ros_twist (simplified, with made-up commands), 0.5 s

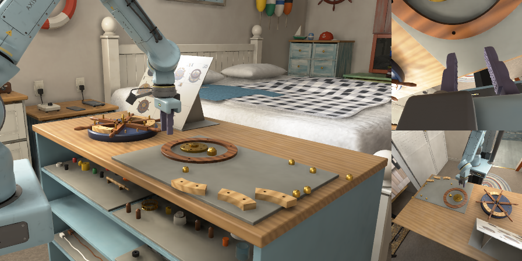R 530 105 88, 0 -1 -100, -11 -99 1, 36. Base. Camera 95 -767 332, 51 82 -25, 85 -52 1

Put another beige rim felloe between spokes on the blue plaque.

twist: {linear: {x: -0.061, y: -0.277, z: -0.005}, angular: {x: 0.00, y: -0.01, z: -1.15}}
gripper: {position: 0.036}
cmd_vel: {linear: {x: 0.000, y: 0.000}, angular: {z: 0.000}}
